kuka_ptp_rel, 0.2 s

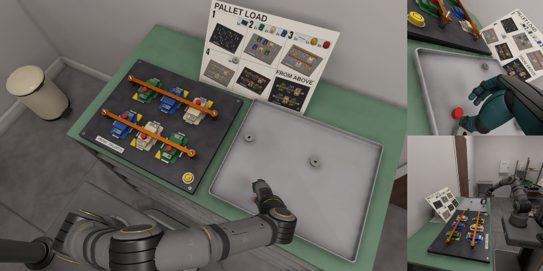R joints 80 42 28 87 23 56 -102, 379 -336 53, 0 0 -100, 87 50 0, 30, tips 13 18 105, 20 61 106, 5 61 105. Torso joints 541. Base. Camera 162 -325 869, 36 26 -90, 47 -88 -7

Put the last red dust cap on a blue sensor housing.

; hold
